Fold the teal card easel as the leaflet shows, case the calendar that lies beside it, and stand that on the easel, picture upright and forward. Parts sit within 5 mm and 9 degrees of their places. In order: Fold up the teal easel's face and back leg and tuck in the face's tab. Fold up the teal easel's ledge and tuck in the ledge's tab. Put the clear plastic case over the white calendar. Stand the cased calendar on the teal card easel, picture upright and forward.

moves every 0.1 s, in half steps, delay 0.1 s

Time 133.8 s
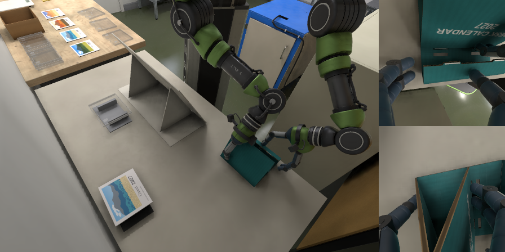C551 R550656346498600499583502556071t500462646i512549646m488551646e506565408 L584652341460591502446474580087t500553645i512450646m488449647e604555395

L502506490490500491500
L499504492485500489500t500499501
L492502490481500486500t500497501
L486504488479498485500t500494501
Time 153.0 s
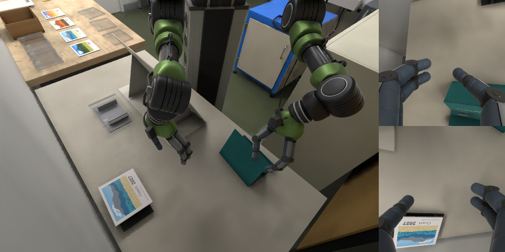C551 R490631330527595483572468438086t500448645i512551646m488552647e487568415 L554620316457572446454534582033t500525645i512476647m488476647e594565417

R397522519499570483500 L434510488454556500500
R380518528497570493500 L439512489452554498500
R363508535496570500500 L446514490452552498500
R354502544496568506500 L451514492449552497500
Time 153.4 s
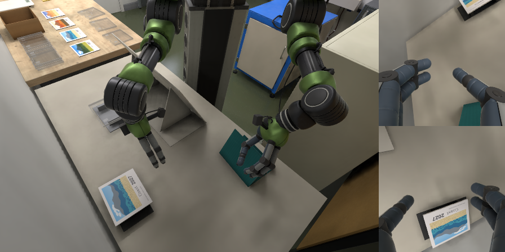C551 R472635333527592471539462416086t500448645i512551646m488552647e485568418 L542622314440558445482557580033t500525645i512476647m488476647e592564414

R354496554498564512500 L456514494449552497500
R356494564501560517500 L461516495446550496500
R360492574502558521500 L464516496446548496500
R363490581503556523500 L468514496446548496500
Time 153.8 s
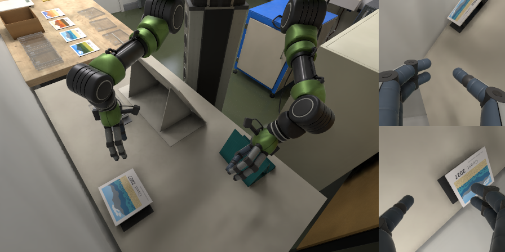C551 R447635341510592463508462408086t500448645i512551646m488552647e485568421 L534624312425544450505578562033t500525645i512476647m488476647e590562410

R363488587505554522500 L473514498446548494500
R377488579504548520500 L478514498446548494500
R416490554504534516500 L480512500445546493500
R458494528 L485510500451540492500
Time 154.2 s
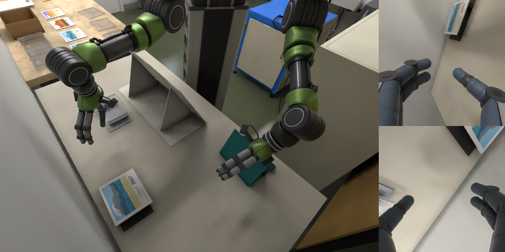C551 R427633352491593464486463408086t500448645i512551646m488552647e485568422 L530626311415533460519592536033t500525645i512476647m488476647e589561407

L492508501467528494500
hold
hold
L502498504498500501500
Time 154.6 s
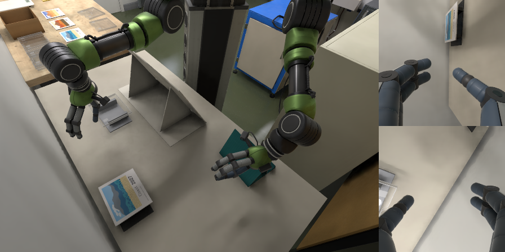C551 R421633355484593466480464409086t500448645i512551646m488552647e485568421 L527628311409529470527596510033t500525645i512476647m488476647e589560404

hold
hold
hold
hold
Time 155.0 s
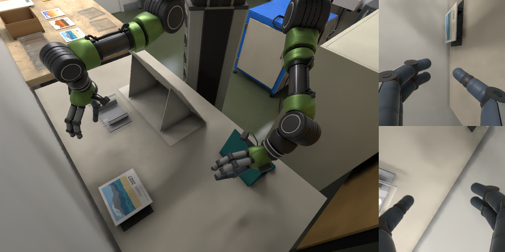C551 R421633356484593467481464409086t500448645i512551646m488552647e485568421 L527628311409528469527596510033t500525645i512476647m488476647e589560404

hold
R502496504 L503496503
hold
hold
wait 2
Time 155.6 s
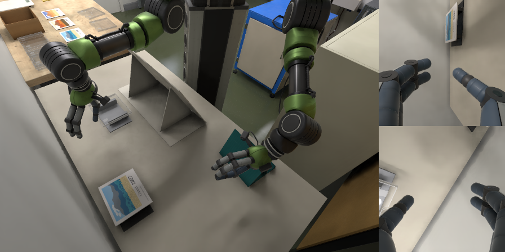C551 R421633356484593467481464409086t500448645i512551646m488552647e485568422 L528627312409528469527596510033t500525645i512476647m488476647e589560405

B502503493
B508510477
B515518459
B520524447
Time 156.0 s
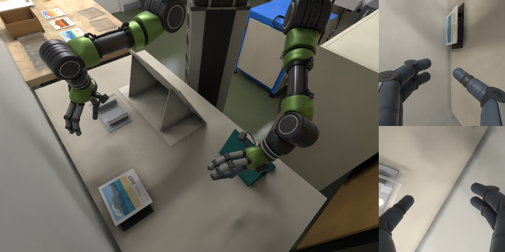C551 R418633361482593467475464410086t500448645i512551646m488552647e487568423 L522627311407529475527596508033t500525645i512476647m488476647e590560399

B521526444
B519523449
B513517462
B506509481
